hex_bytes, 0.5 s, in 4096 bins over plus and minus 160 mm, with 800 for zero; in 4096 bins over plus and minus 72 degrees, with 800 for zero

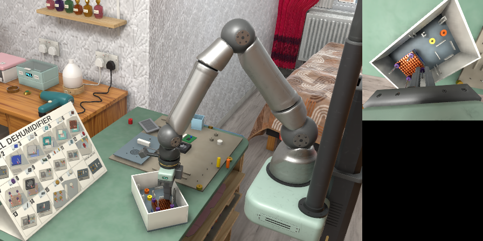R -5 849 1057, 0 100 0, 18 0 98, 11. Base. Camera 921, 2 47 88, 100 -5 0

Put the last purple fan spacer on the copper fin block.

800802834800800800C38800800800
